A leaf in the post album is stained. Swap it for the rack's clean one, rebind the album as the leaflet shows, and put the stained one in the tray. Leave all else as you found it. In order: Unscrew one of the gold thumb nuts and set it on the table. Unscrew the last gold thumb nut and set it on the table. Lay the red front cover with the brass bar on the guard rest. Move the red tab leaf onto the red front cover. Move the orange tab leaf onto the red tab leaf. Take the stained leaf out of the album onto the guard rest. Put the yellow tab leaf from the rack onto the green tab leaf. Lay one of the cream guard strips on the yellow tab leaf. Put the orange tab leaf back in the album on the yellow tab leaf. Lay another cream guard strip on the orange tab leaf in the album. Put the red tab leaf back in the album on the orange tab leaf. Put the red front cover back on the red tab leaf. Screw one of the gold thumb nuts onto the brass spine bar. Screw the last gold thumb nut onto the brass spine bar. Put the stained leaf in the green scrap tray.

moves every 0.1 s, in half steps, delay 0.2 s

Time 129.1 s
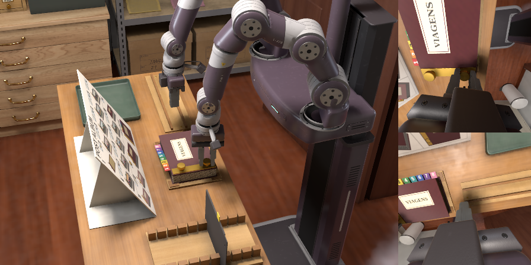C539 R484786647500600500474500597000e516669659 L510798588500600500600500506023e535676589

L502500499498392501500
L503500501498392501500
L503500501500392500500
L503500501500394500500
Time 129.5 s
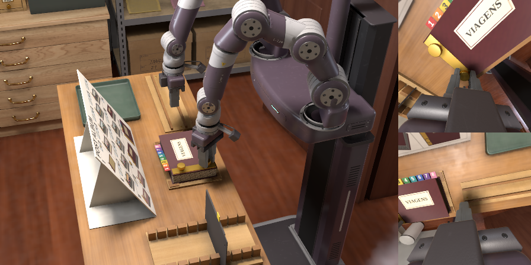C539 R484786647500600500474500597000e516669659 L510798588499600500563501578023e535676589

L503500501500392500500
L503500501500392500500
L503500501500394500500
L503500501500392500500
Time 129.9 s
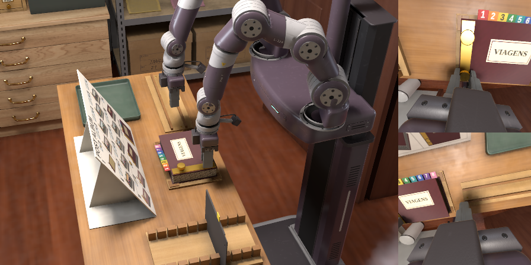C539 R484786647500600500474500597000e516669659 L510798588500600500475500597023e535676589

L503500501498392501500
L503500501498392501500
L503500501500394500500
L503500501500392500500
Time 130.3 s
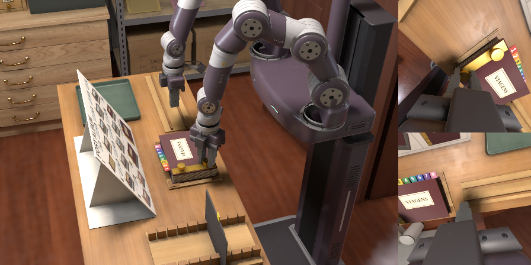C539 R484786647500600500474500597000e516669659 L510798588499600500411500546023e536676589

L503500501500394500500
L501500502500392500500
L501500502500392500500
L501500502500394500500
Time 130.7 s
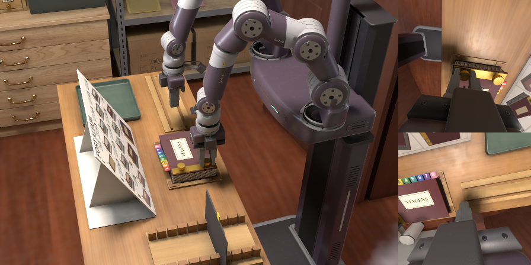C539 R484786647500600500474500597000e516669659 L510798588500600500406500466023e536676589

L503500501498392501500
L502500499498400501500
L502500499500438500500
hold
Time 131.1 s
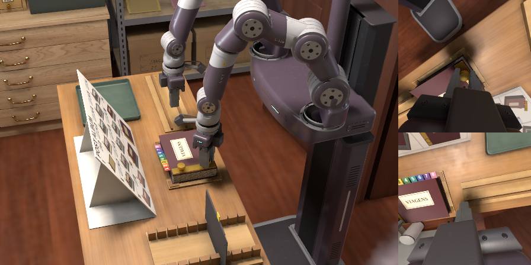C539 R484786647500600500474500597000e516669659 L510798588500600500461500408023e536676589

hold
L501500502500500500514
L501500502500500500510
hold
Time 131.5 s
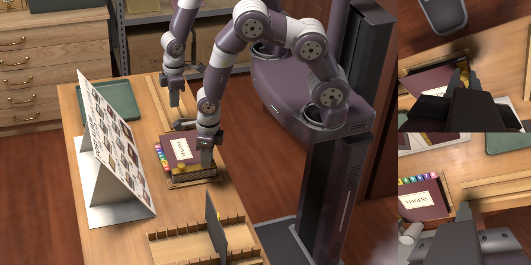C539 R484786647500600500474500597000e516669659 L510798588500600500478500402023e536676589

L502498499
hold
hold
L503498501500506500500
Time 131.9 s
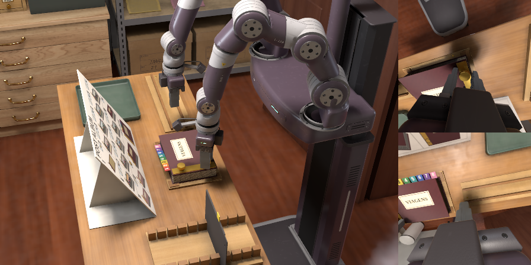C539 R484786647500600500474500597000e516669659 L510798588500600500478500402033e536676589

L503498501500546500500
L502498499500588500500
L502498499500604500500
L503498501500608500500
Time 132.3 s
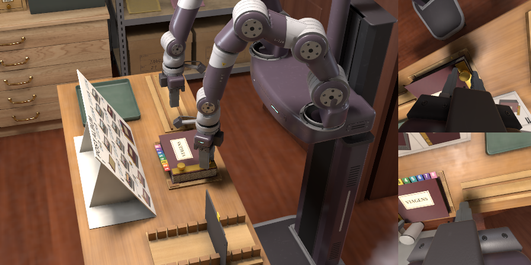C539 R484786647500600500474500597000e516669659 L510798588500600500455500411033e536676589

L503500501500608500500
L501500502502606499500
L500498500502608499500
L502498499500608500500
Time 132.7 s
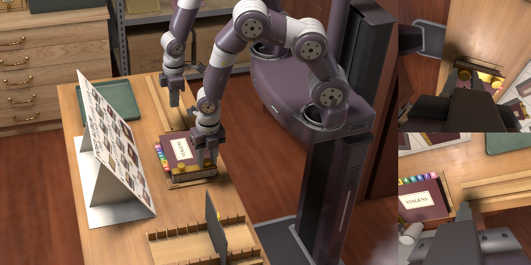C539 R484786647500600500474500597000e516669659 L510798588500600499404500473033e536676589

L503498501500608500500
L503498501502606499500
L502498499502608499500
L502500499500608500500
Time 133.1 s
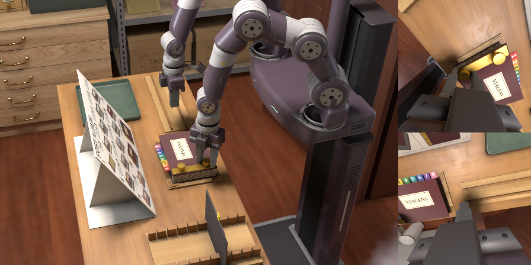C539 R484786647500600500474500597000e516669659 L510798588500600499415500553033e536676589

L503500501500606500500
L503498501500606500500
L502498499500608500500
L502498499500608500500
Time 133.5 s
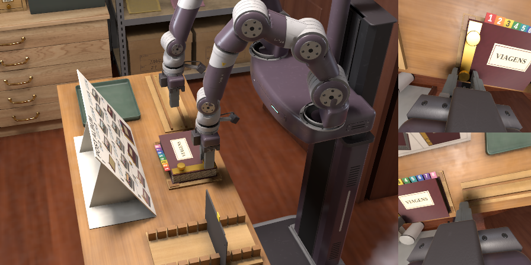C539 R484786647500600500474500597000e516669659 L510798588500600500482500598033e536676589

L503498501500608500500
L503498501500606500500
L502500499500606500500
L502500499499608498500
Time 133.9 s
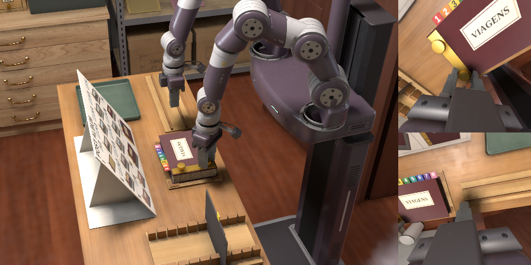C539 R484786647500600500474500597000e516669659 L510798588499600500553501585033e536676589

L503498501499608498500
L503498501502606499500
L502498499502608499500
L500498500501608502500
